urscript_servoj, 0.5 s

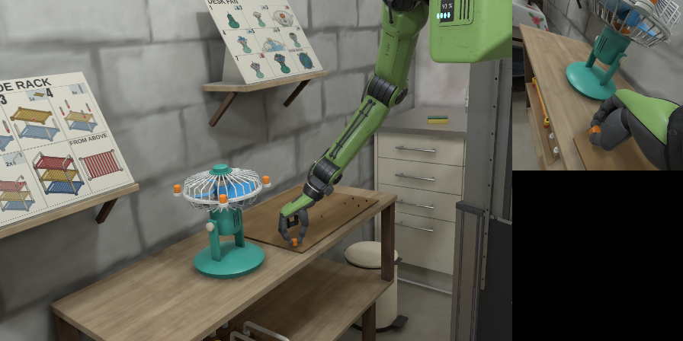R joints -32 35 69 -7 62, 209 -467 35, 4 8 -100, 84 -55 0, 9, tips 15 35 124, 23 59 126, 6 59 125, -10 41 58. Torso joints 942. Base. Camera 865 609 613, -44 -86 -27, -88 47 -7
servoj([-0.5637, 0.6069, 1.2055, -0.1250, 1.0766])
rq_move(231)
set_thumb([0.015, 0.035, 0.124])
set_index([0.023, 0.059, 0.126])
set_middle([0.006, 0.059, 0.125])
set_ring([-0.010, 0.041, 0.058])
set_torso([0.942])
set_base([0.000, 0.000, 0.0000])

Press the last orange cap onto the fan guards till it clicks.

servoj([-0.6836, 0.7084, 1.3951, -0.2047, 1.1794])
rq_move(255)
set_thumb([0.016, 0.048, 0.120])
set_index([0.022, 0.052, 0.123])
set_middle([0.006, 0.053, 0.123])
set_ring([-0.010, 0.041, 0.057])
